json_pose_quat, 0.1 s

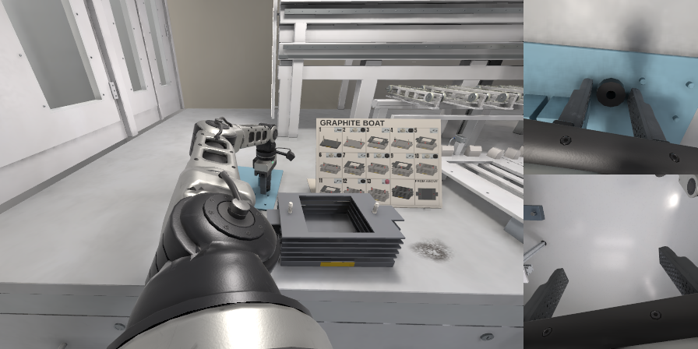R 160 -554 1023, 0 0 -100, 0 100 0, 110. L 230 745 848, 0 0 -100, -54 -84 0, 44. Base. Head 77 28. Camera 61 89 1260, 20 86 -47, 97 -23 0
{"right": {"position": [0.160, -0.554, 1.023], "rotation": [0.000, 0.000, -1.000, 0.000], "gripper": 0.110}, "left": {"position": [0.230, 0.745, 0.848], "rotation": [0.001, 0.959, -0.283, -0.001], "gripper": 0.044}, "base": [0.000, 0.000, 0.000], "head": [1.340, 0.486]}

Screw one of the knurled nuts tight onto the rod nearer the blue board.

{"left": {"gripper": 0.004}, "head": [1.338, 0.486]}
